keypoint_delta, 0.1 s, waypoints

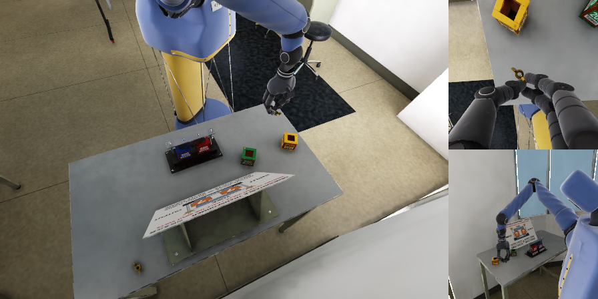R 241 679 659, 0 100 0, -96 0 -27, 0, tips 0 -6 176, 15 10 178, -15 6 176. Base. Camera 783, 2 84 54, 100 -3 0

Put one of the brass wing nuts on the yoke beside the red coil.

R426477457496501493495500508t500509496i500490496m500495498 B500500500
